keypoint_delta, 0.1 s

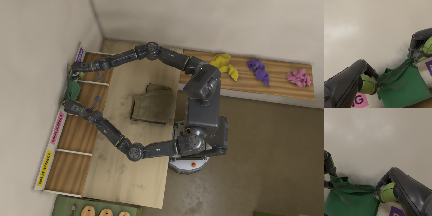R -536 1259 677, -70 64 -32, -70 -71 10, 0, tips 15 34 126, 17 50 125, 7 45 62, -10 43 56, -22 42 51. L -541 1282 537, -58 65 49, 70 71 -10, 0, tips 13 -35 126, 18 -50 125, 6 -45 63, -10 -43 56, -22 -42 51. Base. Camera 2457, 1 93 36, 100 -1 0

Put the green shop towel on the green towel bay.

R496507501499500501499500501t502520493i503483493m500500501r500500500l501500500 L497507502499501501499501501t503480493i501517493m500500500r500500500l500500500 B500500500
